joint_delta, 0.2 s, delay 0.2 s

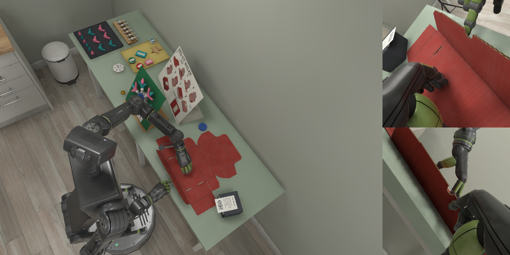R joints -34 9 -23 135 -13 -30 -10, 326 -79 868, 59 1 -81, 70 51 51, 70, tips 15 -12 123, 16 103 125, 6 43 74, -10 40 66, -22 39 60. L joints 68 32 -87 91 90 -48 -40, 463 26 867, 9 -1 -100, -1 100 -1, 78, tips 13 0 124, 21 -92 126, 4 -94 125, -12 -95 121, -27 -95 107. Torso joints 456. Base. Camera 160 -472 2444, 25 40 -88, 92 -37 10

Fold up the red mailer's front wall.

R583519480523523362533504t500500500i499508497m500500500r500501500l501500500 L492501500495504505489499t501498500i500499500m500500500r500500500l499498499 T498 B500500500
